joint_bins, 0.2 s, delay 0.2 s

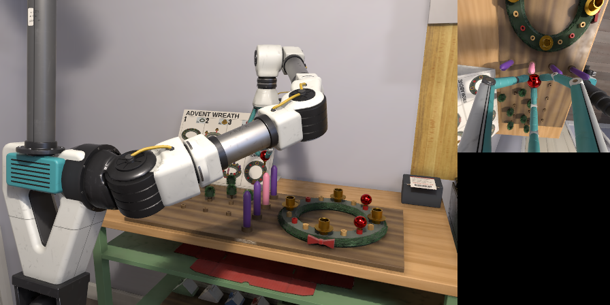R joints 122 46 -93 71 -79 108 49, 624 -283 1047, 0 1 -100, -92 38 1, 25, tips 0 -18 198, 17 10 199, -16 10 199. Torso joints 231. Base. Camera -540 -656 1371, 89 38 -25, 39 -92 -1

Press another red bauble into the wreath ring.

121 131 121 112 124 118 107 16 128 128 128 128 128 128 128 128 128 128 128 128 128
